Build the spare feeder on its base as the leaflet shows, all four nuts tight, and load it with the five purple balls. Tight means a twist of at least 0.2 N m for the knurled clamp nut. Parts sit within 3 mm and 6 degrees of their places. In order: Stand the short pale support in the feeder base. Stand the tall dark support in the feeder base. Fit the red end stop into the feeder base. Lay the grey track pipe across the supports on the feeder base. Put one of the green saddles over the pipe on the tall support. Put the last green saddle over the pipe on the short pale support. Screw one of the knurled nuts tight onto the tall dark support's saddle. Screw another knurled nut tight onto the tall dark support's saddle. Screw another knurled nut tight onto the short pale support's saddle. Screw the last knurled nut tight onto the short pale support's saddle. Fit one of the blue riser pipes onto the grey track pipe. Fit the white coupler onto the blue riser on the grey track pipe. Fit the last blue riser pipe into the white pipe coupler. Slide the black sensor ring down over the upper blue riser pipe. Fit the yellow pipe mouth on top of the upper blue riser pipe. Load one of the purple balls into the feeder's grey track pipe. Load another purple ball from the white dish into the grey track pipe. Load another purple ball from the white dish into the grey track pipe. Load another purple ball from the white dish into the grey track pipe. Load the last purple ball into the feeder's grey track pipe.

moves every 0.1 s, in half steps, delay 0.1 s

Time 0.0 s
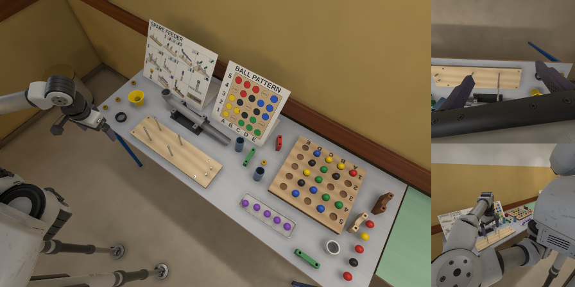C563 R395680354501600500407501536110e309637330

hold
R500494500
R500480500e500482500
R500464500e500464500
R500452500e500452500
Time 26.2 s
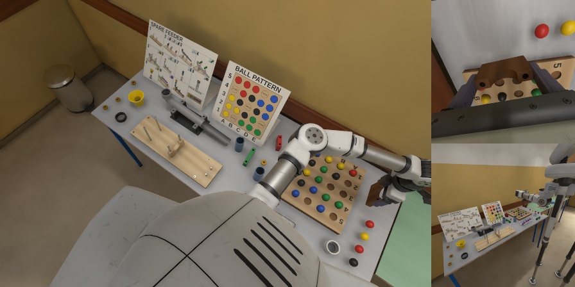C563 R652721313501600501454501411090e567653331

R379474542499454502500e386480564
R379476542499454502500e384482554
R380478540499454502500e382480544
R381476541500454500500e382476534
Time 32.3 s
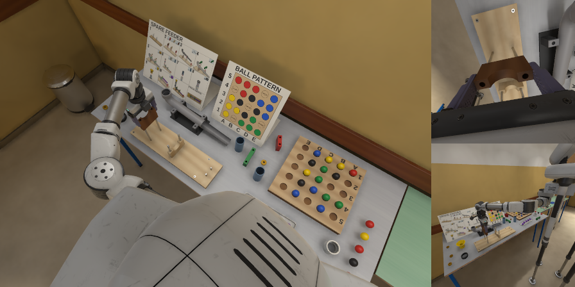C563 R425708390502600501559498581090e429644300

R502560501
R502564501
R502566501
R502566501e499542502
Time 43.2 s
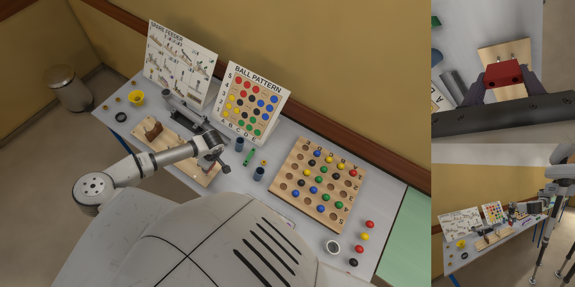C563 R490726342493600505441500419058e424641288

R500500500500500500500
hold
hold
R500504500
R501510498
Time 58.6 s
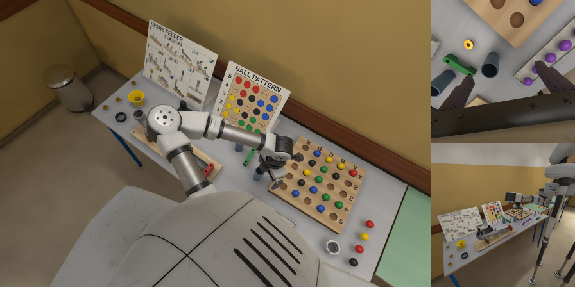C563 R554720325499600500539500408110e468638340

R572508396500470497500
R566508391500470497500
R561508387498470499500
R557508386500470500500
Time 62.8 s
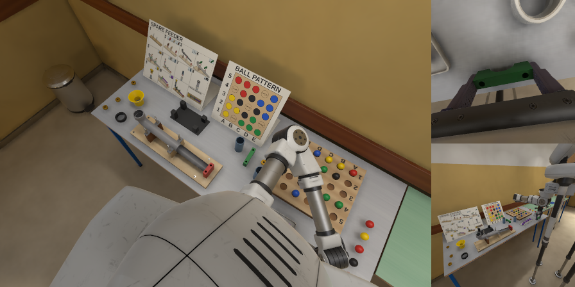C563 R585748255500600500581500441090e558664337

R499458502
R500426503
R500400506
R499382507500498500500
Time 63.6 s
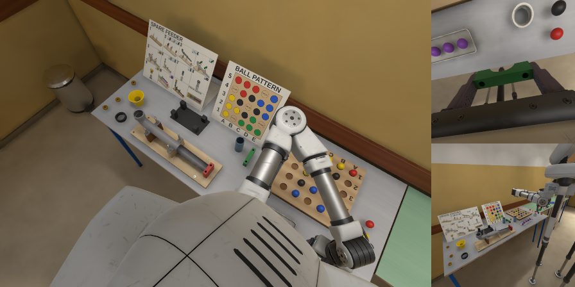C563 R584708259501600500583500444090e549641342

R482392555499490502500e416460526
R474422577499484502500e389482535
R467452598502480501500e374502535
R461482611502478501500
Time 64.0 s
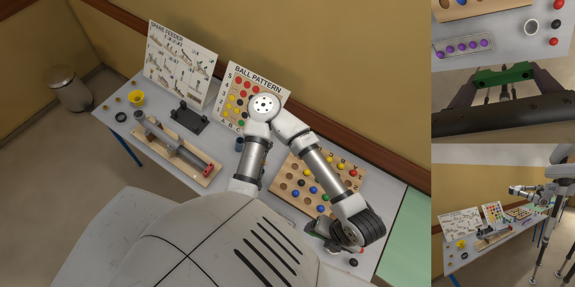C563 R579690274500600500588500452090e527637348

R456502617500478500500
R450510618500476500500
R445510615502474501500
R441510613502474501500e356534478
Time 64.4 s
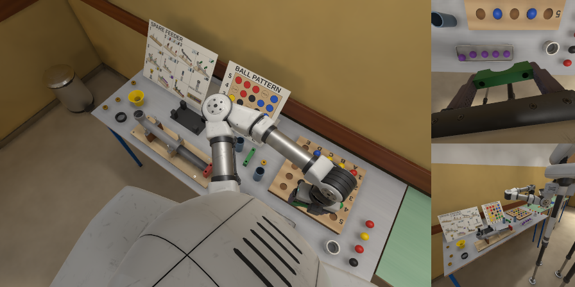C563 R568691298500600499595499468090e494644350

R437512612502474501500e362538468
R431512609502474501500e367500450
R427512606502474501500e370484440
R422510602502472501500e385498437
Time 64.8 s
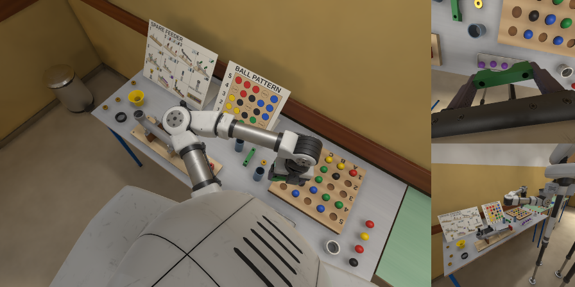C563 R556694318500600500599500484090e473647343

R419510599500472500500e401520437
R414512595502472501500
R411512590502472501500
R407510586502472501500
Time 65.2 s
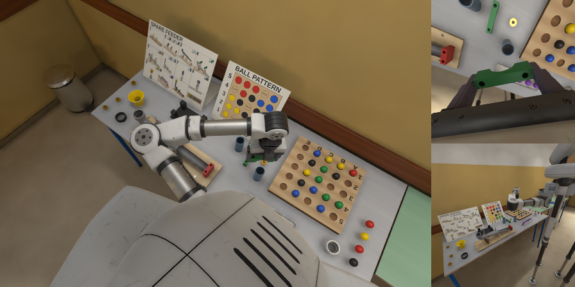C563 R538696339500600500600500504090e451649330

R403510583500474500500
R400512578500474500500e450518442
R398512574502472501500e460514448
R394512570502472501500e463512451
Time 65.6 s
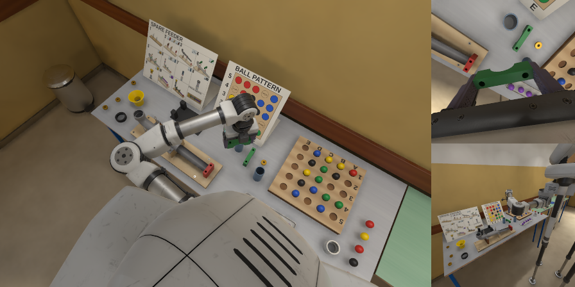C563 R517698355501600499597500524090e438652317

R391510567502474501500e468510452
R389510563502474501500
R387514559502472501500
R385510555502472501500
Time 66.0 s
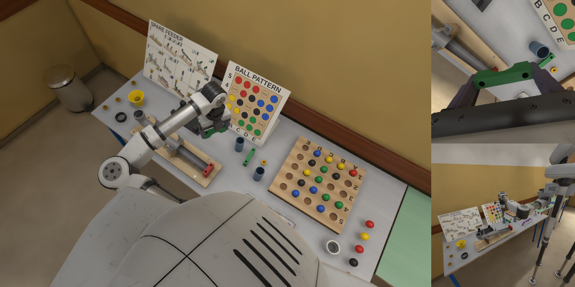C563 R491701371500600500590500544090e430655304

R383512548500474500500
R382510547499476502500
R382512544500476503500
R380510540502474501500e492504485
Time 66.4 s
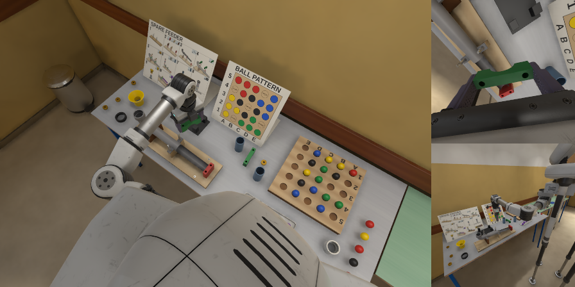C563 R469703379500600499581500558090e428655300

R378510536502474501500
R378510533500476500500
R379510532502476501500
R392508526502478501500
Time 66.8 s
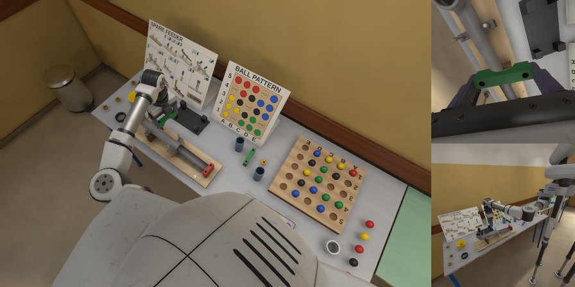C563 R440705387501600500567500574090e427656298

R409506520500482503500
R436506514499488502500
R461504509500494500500
R483502504502498501500
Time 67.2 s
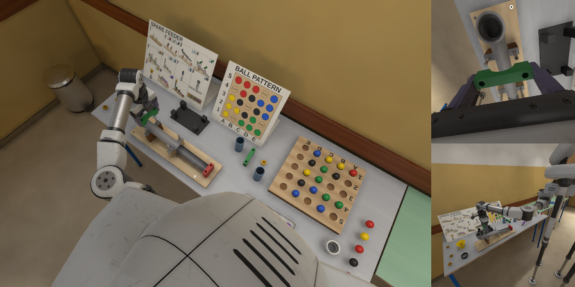C563 R426706390500600500560500580090e428655300

R494500500502498501500
R500500500
hold
hold
hold
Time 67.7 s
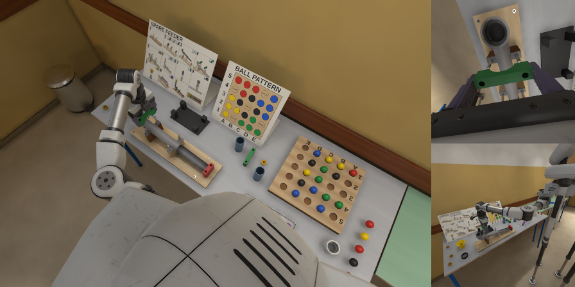C563 R425706390500600500559500580090e428655300

R500502500
R502506501
R503510500
R503512500
R501512498
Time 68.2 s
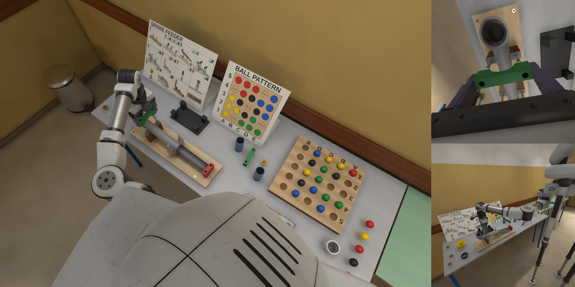C563 R425708390500600500559500580090e428656300

R501512498
R501512498
R503512500
R503512500
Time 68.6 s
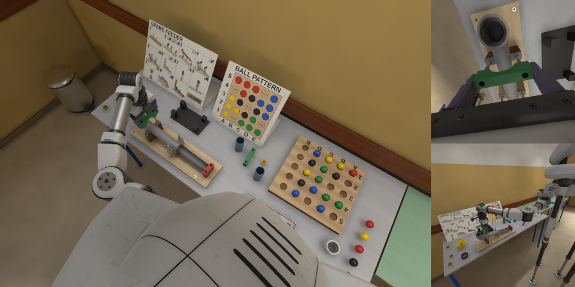C563 R425711390500600500559500581090e428657299

R500512500
R500512500
R500512500
R500512500
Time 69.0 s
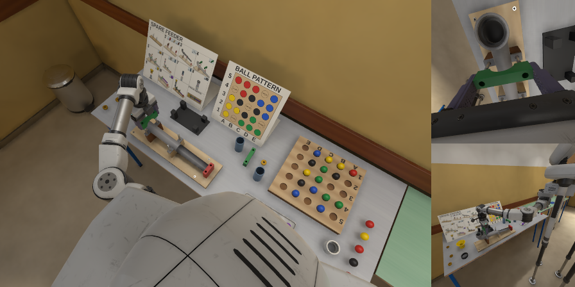C563 R425713390500600500559500581090e428659299

R500512500
R502510501
hold
hold
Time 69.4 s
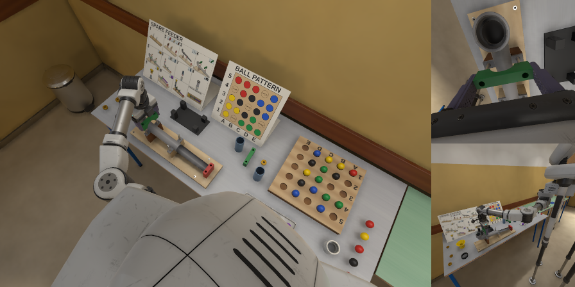C563 R425715390500600500559500580090e428659299

R503512500
R503526500
R503540500
R503544500
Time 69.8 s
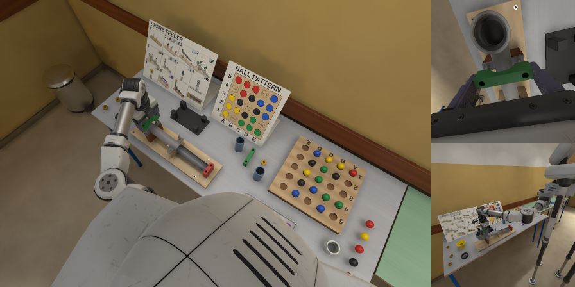C563 R425718390499600500559500580090e428660299

R503538500
R503528500500500497515
R504516501
hold
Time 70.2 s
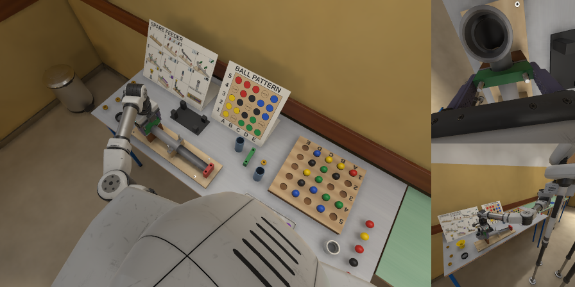C563 R425725390500600500559500580091e428664299

hold
hold
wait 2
R498480499e500500497
R500460500502500501505e498490499
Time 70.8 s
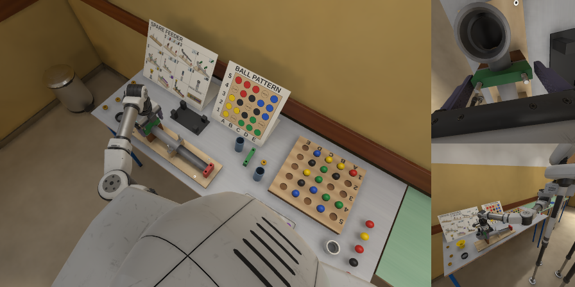C563 R426726390501600500559500580105e428665299

R504444498e495472496
R514442496e496472499
R548458486e493482489
R583480479500498500500e493492486
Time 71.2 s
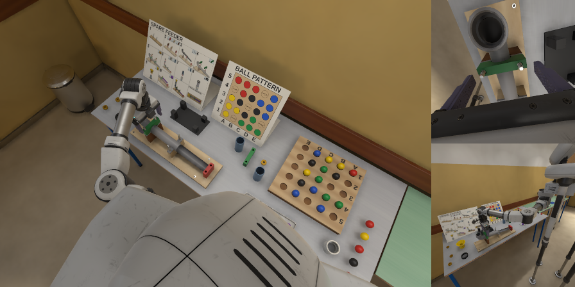C563 R428714389500600501559499580110e427660298

R611500471498496499500e494506485
R622510467e498512493
R628516466498498499500e502514501
R628516466500498500500e507520511
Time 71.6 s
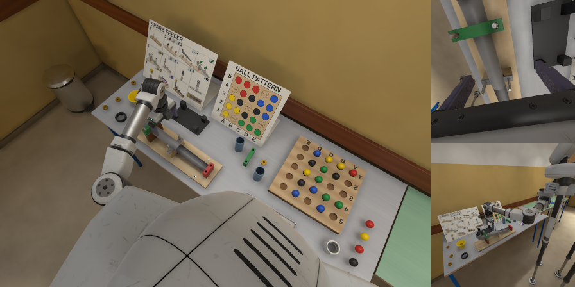C563 R451714383500600500558500581110e427662296

R628516466500496500500e510518519
R628516466
R628516466498498499500
R628516466498498499500
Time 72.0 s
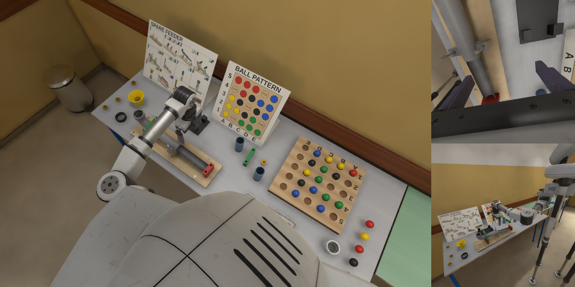C563 R478718376499600500556500583110e429665302

R625516467
R625516467501498498500
R625516467501496498500e543522557
R625516467
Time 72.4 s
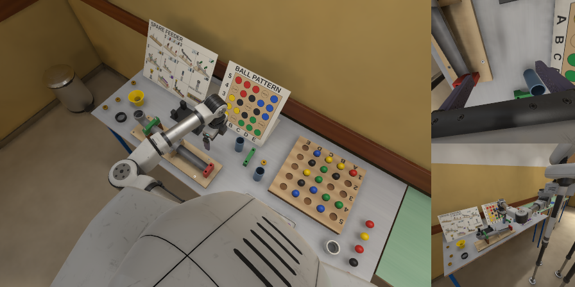C563 R501721371499600500555500584110e434666310

R625522467498498499500
R619530467498498499500
R597544475
R571554481
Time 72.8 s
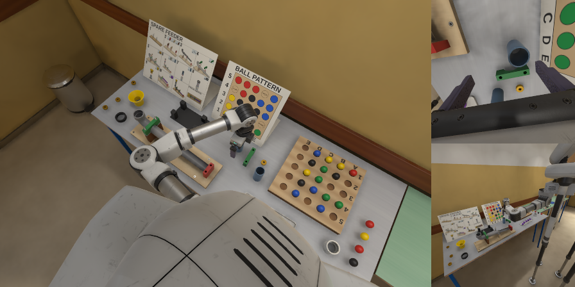C563 R530726363500600500553500585110e449672326

R540552489
R517538496
R503520500
R500506500
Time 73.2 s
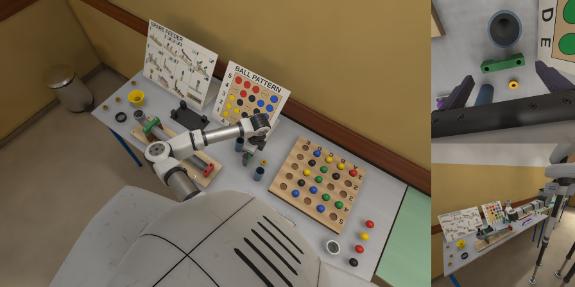C563 R537736361500600500553501585110e453676328

hold
hold
R498514499
R498528499
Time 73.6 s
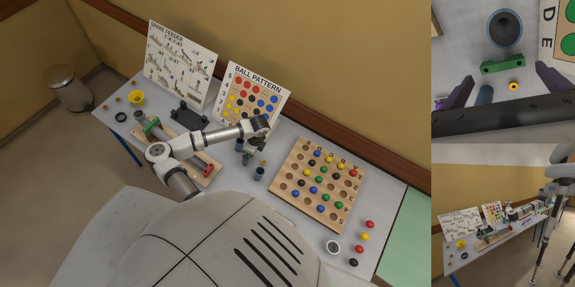C563 R537737361500600500553500585110e453676328

R498542499
R500546500
R501542498
R500528500
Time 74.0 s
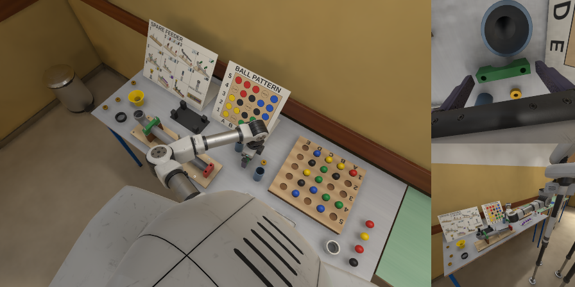C563 R537746361500600500553500585110e454681327

R498514499
R500504500
hold
R500500500500500500460
R500500500500500500460
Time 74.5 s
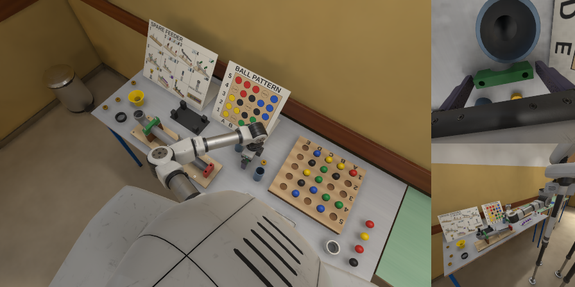C563 R537748361500600500553500585110e454681327

R500500500500500500460
hold
R500500500500500500460
R500500500500500500460
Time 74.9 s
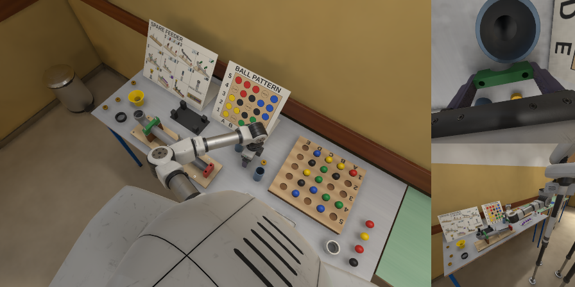C563 R537748361500600500553500585090e454681327

R500500500500500500490
R500500500500500500490
R500500500500500500490
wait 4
R500484500
R497462500
R492430501e489476501
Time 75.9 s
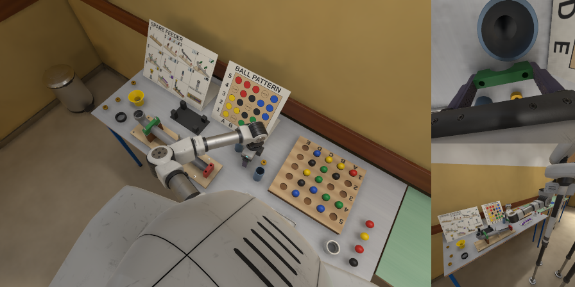C563 R537745361500600500553500585090e453680327

R480406502
R461396506
R438400508500502500500
R414418512
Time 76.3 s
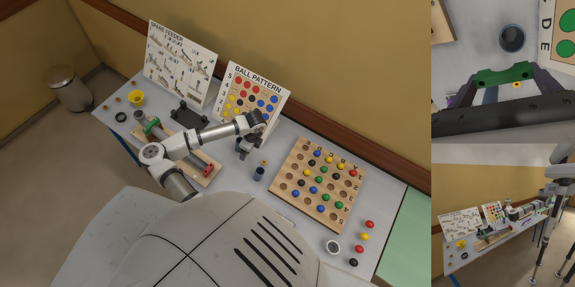C563 R531727362500600500553500585090e449673326

R396436512499502502500
R388452512499504502500
R383460514e443484425
R381470514500502500500
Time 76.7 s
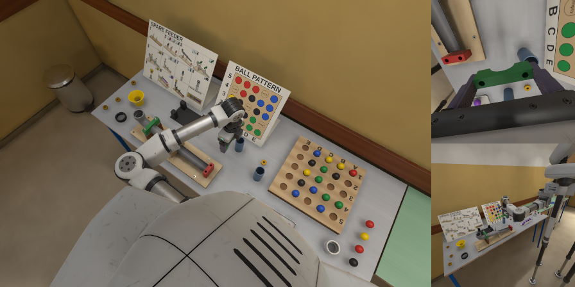C563 R509714364500600500555500583090e437665314

R379478513500504500500
R376486513499504502500
R376490513
R378496515499502502500
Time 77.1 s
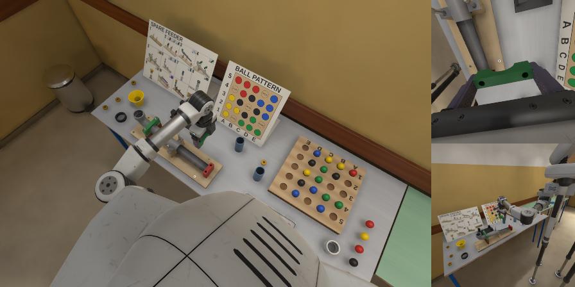C563 R480709367500600500557500582090e426662295

R381502514502504501500e481504448
R393506512502504501500
R413506510
R438506508
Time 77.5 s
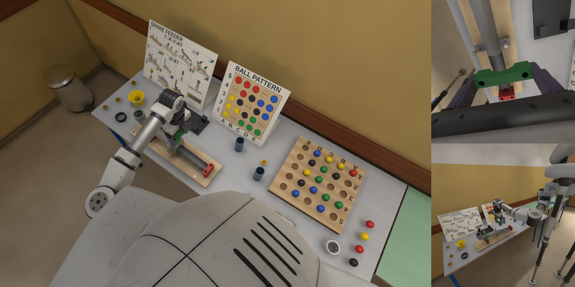C563 R458710369500600500559500581090e423662286

R459504505
R480502502500502500500
hold
hold
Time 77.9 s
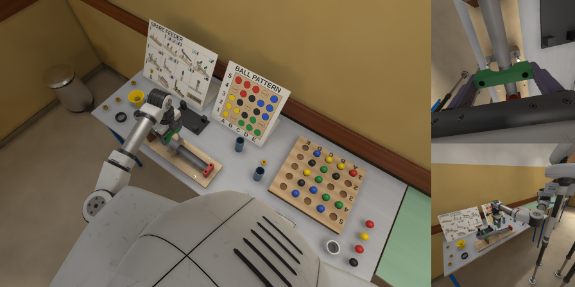C563 R452710370500600500560500580090e423662285

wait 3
R500504500
R500510500
R500512500
R500512500
